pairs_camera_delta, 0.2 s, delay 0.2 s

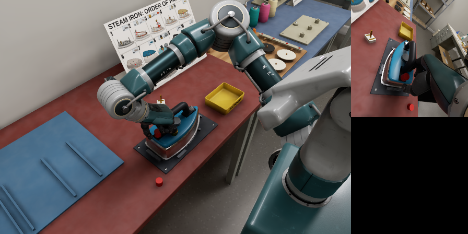R -50 44 787, 1 68 73, 86 -38 34, 26, tips 15 19 124, 15 75 125, 7 43 74, -10 40 66, -21 39 60. Base. Camera 707, 0 -69 -72

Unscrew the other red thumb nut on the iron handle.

position x=-1 y=-1 z=+1 rotation rx=-0.1 ry=+8.9 rz=+9.3 grip=-3 thumb thumb_x=+0 thumb_y=+0 thumb_z=+0 index index_x=+2 index_y=-6 index_z=+0 middle middle_x=+0 middle_y=+0 middle_z=+0 ring ring_x=+0 ring_y=+0 ring_z=+0 little little_x=+0 little_y=+0 little_z=+0 | base forward=+0 left=+0 turn_left=+0.0
